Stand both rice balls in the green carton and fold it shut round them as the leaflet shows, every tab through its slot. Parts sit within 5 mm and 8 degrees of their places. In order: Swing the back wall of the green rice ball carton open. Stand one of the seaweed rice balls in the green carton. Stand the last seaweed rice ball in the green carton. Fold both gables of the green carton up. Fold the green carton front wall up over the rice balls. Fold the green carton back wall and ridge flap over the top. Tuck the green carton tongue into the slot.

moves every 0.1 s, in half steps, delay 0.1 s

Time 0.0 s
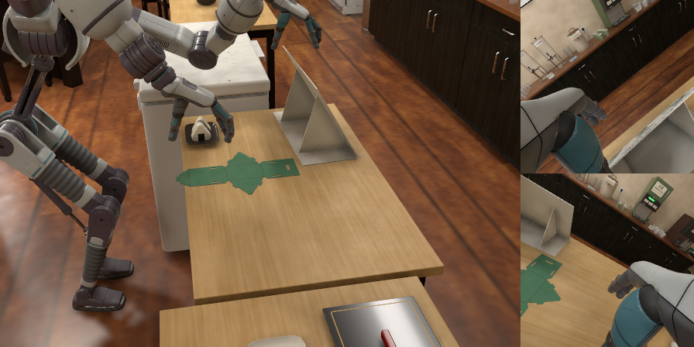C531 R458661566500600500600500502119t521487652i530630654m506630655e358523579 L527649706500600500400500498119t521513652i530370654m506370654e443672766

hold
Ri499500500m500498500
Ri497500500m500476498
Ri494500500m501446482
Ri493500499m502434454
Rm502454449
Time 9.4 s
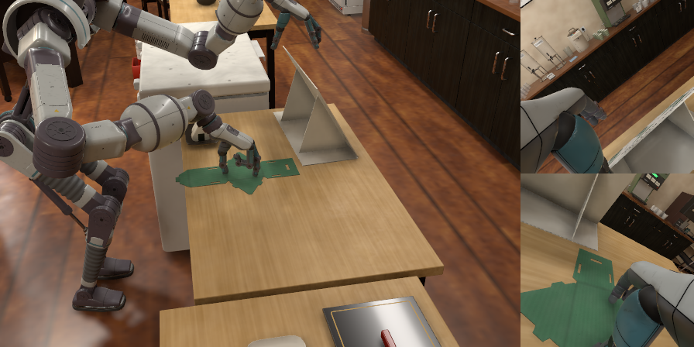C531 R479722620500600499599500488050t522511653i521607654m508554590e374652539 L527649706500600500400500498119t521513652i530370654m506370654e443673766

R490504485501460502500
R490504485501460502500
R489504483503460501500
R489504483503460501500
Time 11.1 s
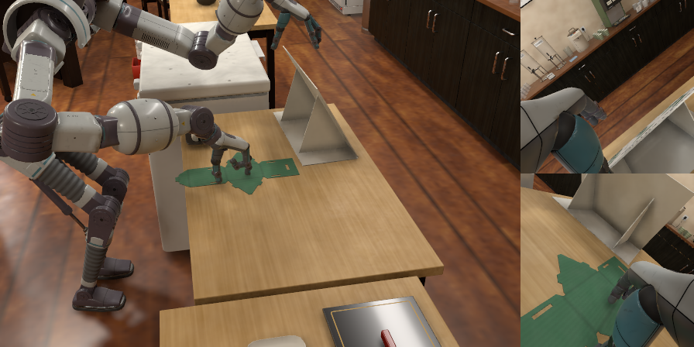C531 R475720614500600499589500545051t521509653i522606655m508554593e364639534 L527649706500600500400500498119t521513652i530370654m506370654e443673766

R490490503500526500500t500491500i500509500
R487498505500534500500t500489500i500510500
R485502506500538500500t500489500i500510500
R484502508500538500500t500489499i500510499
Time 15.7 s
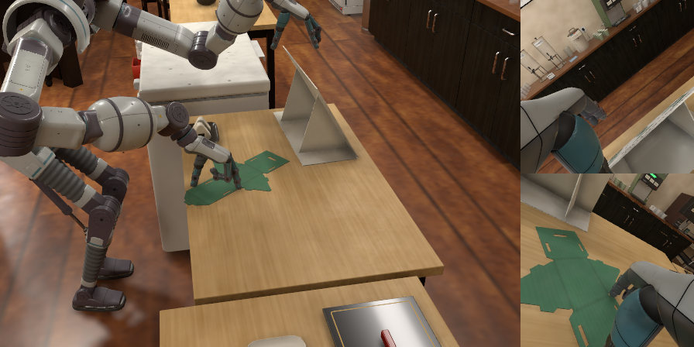C531 R463723602500600499600499491083t521485651i523623654m508554593e355632531 L527649706500600500400500498119t521513652i530370654m506370654e443673766

R512506471501476502500i500495501
R511506474501480502500i499495501
R510506479501484502500i499495501
R508506485501488502500t499505501i499495501
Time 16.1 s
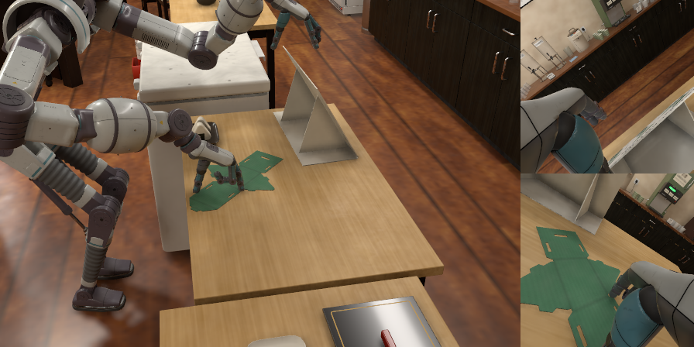C531 R466722598500600500600500506081t522486652i522620655m508554593e353628530 L527649706500600500400500498119t521513652i530370654m506370654e443673766

R503508489501492502500t499504501i499495501
hold
R500508496
Rt498502501
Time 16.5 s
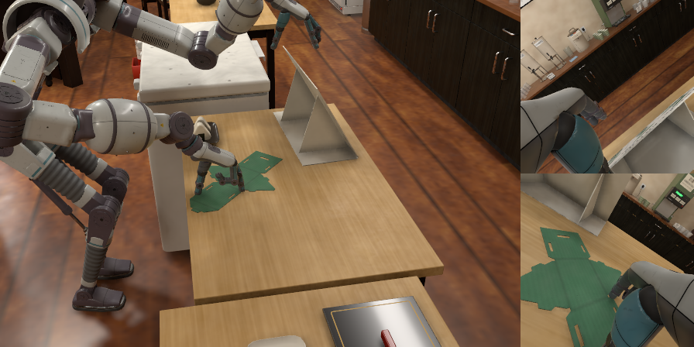C531 R466722597500600500600500510078t522488652i522619655m508554593e353627530 L527649706500600500400500498119t521513652i530370654m506370654e443673766

Rt498501500
hold
Ri499497500
Rt499500500i499498500
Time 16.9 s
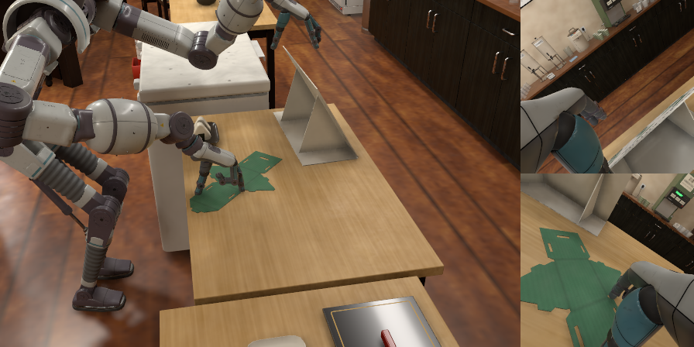C531 R466722597500600500600500510079t521488652i522619655m508554593e353627530 L527649706500600500400500498119t521513652i530370654m506370654e443673766

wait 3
Rt499500500
Ri500497501
hold
hold
R502508495499498503500t500500499
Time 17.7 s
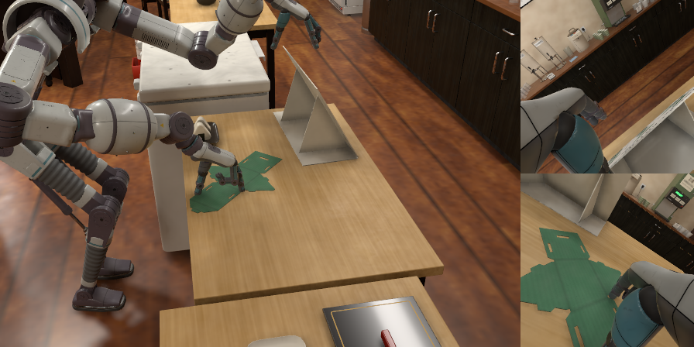C531 R466722597500600500600499510079t521487652i522618656m508554593e352627530 L527649706500600500400500498119t521513652i530370654m506370654e443673766

R504506491499494503500
R507506487499488503500i499499500
R511506483499484503500t500501501
R516506478501478502500t500500501i499501500
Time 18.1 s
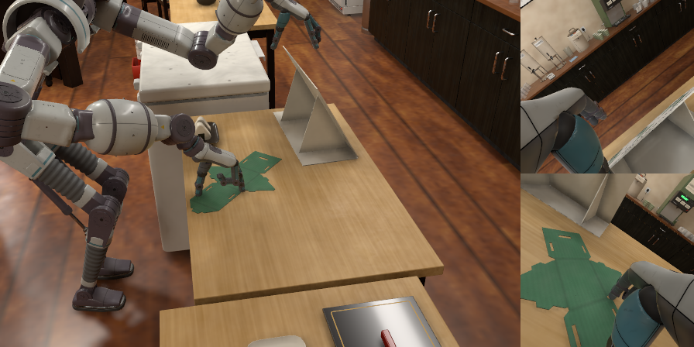C531 R468722595501600500598500518079t521487651i522617656m508554593e352627530 L527649706500600500400500498119t521513652i530370654m506370654e443673766

R519506476501472502500i499501499
R523506475499468503500i499502499
R526506475499464503500i500502499
R527506475499462503500i500503500
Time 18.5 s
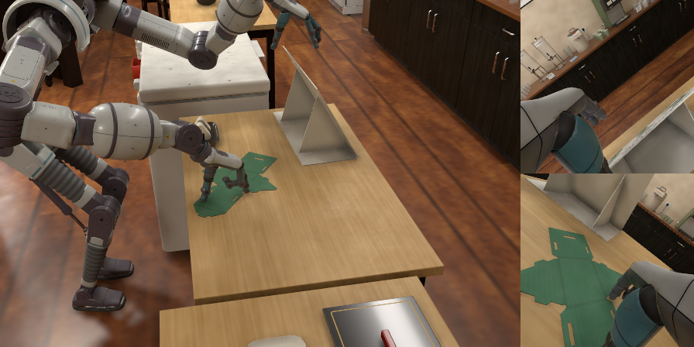C531 R471722591500600500593500537080t522486652i521618655m508554593e353627530 L527649706500600500400500498119t521513652i530370654m506370654e443673766

R528506476501462502500
R528506481501460502500
R528504484500460500500t499500500
R527506486500460500500
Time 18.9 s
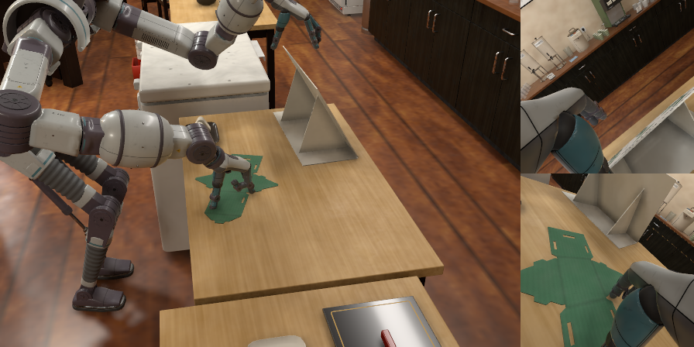C531 R477723586500600500579500562081t522486652i521620655m508554593e357632531 L527649706500600500400500498119t521513652i530370654m506370654e443673766

R526506489500462500500i500501499
R523504493498462501500i500502499
R524506494498460501500
R523506497501460502500
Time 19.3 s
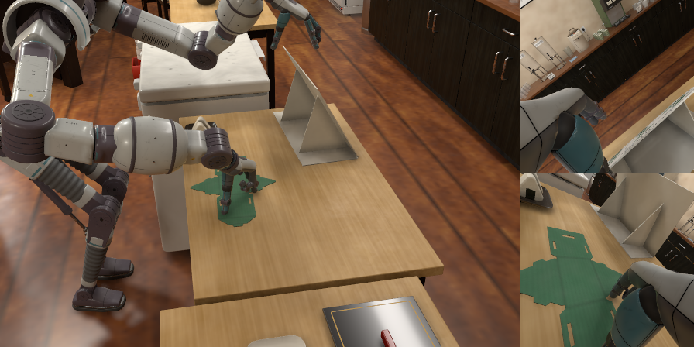C531 R483723584500600500555500583082t521485652i521622654m508554593e365642534 L527649706500600500400500498119t521513652i530370654m506370654e443673766

R521506501501460502500i501500500
R520506503498460501500t500502500
R518506504498460501500
R515506508501460502500i501499501
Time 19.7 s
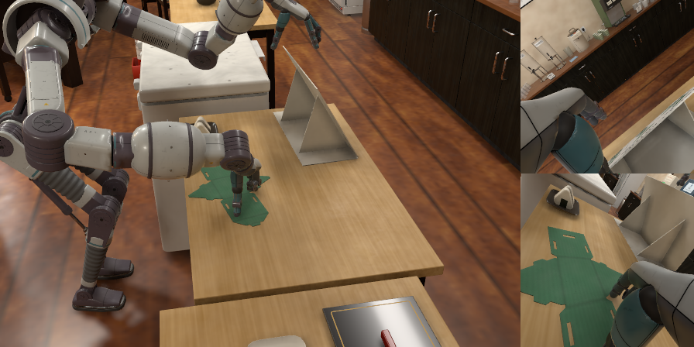C531 R486723584500600500533500594082t522486652i521622654m508554593e372648538 L527649706500600500400500498119t521513652i530370654m506370654e443673766

R514506509501460502500i501498501
R513506511498460501500t498502501i501497501
R511506512498460501500
R506506515498460501500t498503500
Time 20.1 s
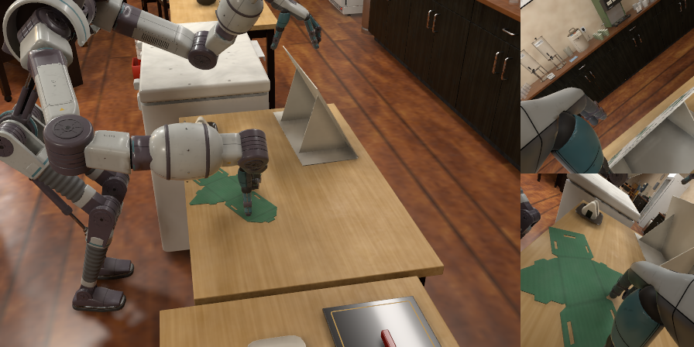C531 R489723586500600500501500600081t521486652i522620655m508554593e384656544 L527649706500600500400500498119t521513652i530370654m506370654e443672766

R504506516498460501500
R500506518498460501500
R499506521498460501500t500502500i502500500
R497506520498462501500t501503501
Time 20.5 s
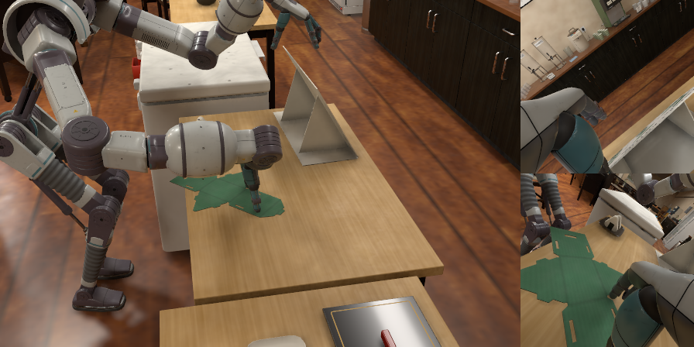C531 R489722590501600501473500596078t521488651i522619655m508554593e392659549 L527649706500600500400500498119t521513652i530370654m506370654e443672766

R495506521498464501500t501504501i502501500
R493506517498470501500
R495506516498476501500i501500500
R497506511499480503500
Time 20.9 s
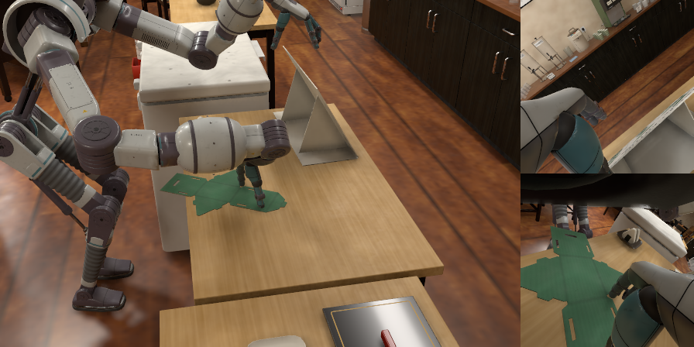C531 R488722593501600500453500588077t522490652i523620655m508554593e397660553 L527649706500600500400500498119t521513652i530370654m506370654e443673766

R497506508499486503500i500499500
R498506505500492500500
hold
R498506501500498500500
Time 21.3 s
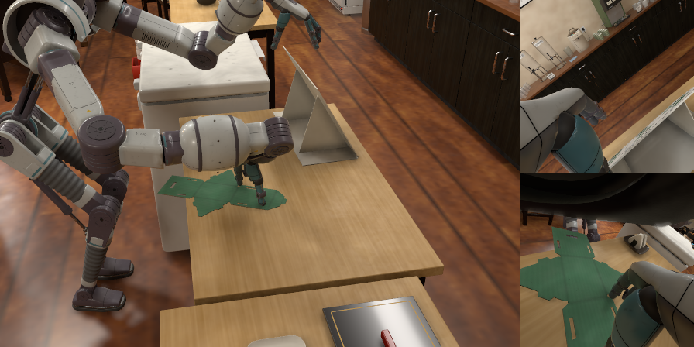C531 R488722594500600500448500585076t523491652i522619655m508554593e399660554 L527649706500600500400500498119t521513652i530370654m506370654e443673766

Rt498502500
Ri500499500
Rt498501500
hold
Rt499501500i500498501
Ri500497501
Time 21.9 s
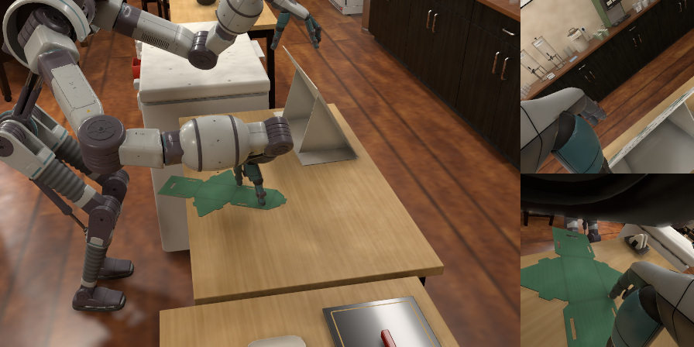C531 R487722594500600500447500585076t522491652i522619655m508554593e399660554 L527649706500600500400500498119t521513652i530370654m506370654e443673766

Ri501498501
hold
hold
hold
Ri501499500
Rt500501500i501500500
hold
hold
hold
Ri500501500
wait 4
Ri500502499
hold
Ri500503499
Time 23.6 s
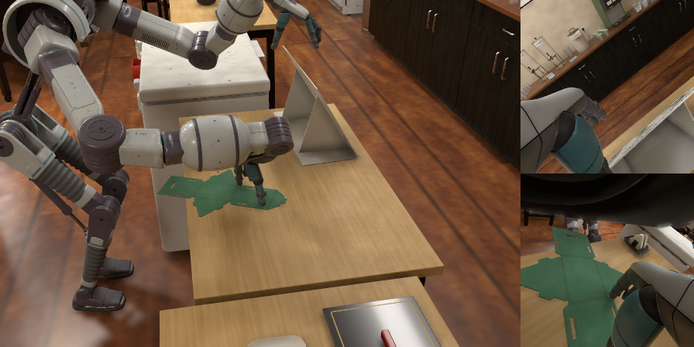C531 R488722594500600500447500585075t522491652i522619655m508554593e399660554 L527649706500600500400500498119t521513652i530370654m506370654e443673766

R501506502500498500500i500502500
R505506504500492500500
R507508510501486502500i501500500
R509508513501482502500
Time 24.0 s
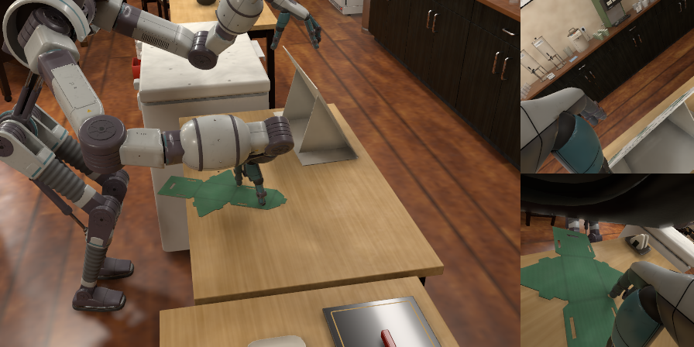C531 R488722595500600499445500584076t523491652i522621655m508554593e399660554 L527649706500600500400500498119t521513652i530370654m506370654e443673766

R509508513500482500500
R506508511502486499500t497501500
R501506506502490499500i499500500
R500500504i499499500
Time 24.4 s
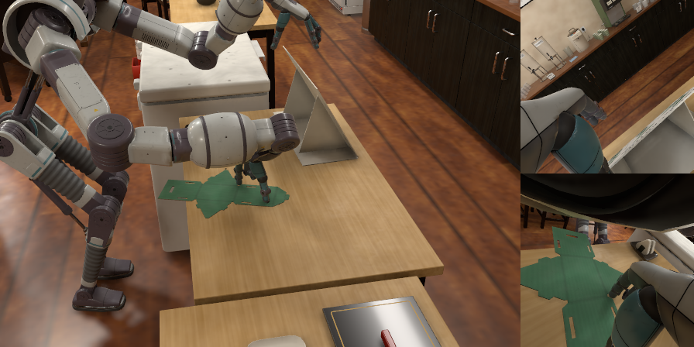C531 R489722597500600500436500577076t524491652i523620655m508554593e403661557 L527649706500600500400500498119t521513652i530370654m506370654e443673766

R501488502t497501500
R501470502t498500500i500499500
R497456504500502500500t500496500i500507499
R495452507500512500500i500509498
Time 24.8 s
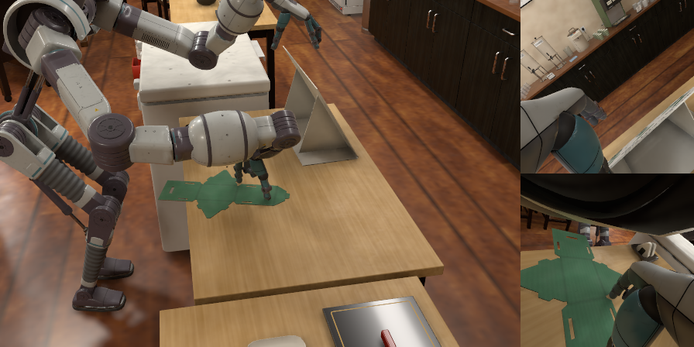C531 R489718597500600500435500576076t520491652i522620655m508554593e403660557 L527649706500600500400500498119t521513652i530370654m506370654e443672766

R493452513500522500500t501496500i500508498e484480481
R491450518501528502500e477478478
R490452519501528502500
R490462516503522501500
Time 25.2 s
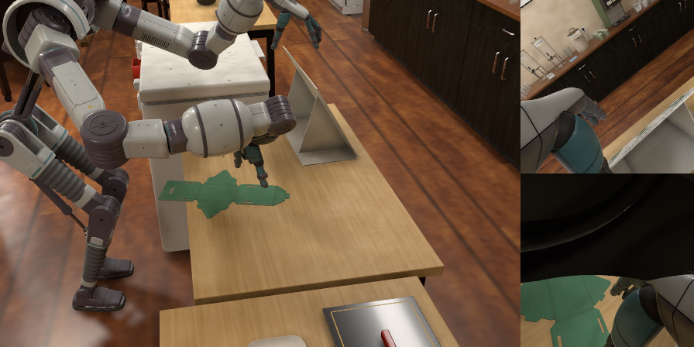C531 R488709600500600499446500584084t521486652i522627654m508554593e400656553 L527649706500600500400500498119t521513652i530370654m506370654e443672766

R494474510502516499500
R497486504
hold
hold
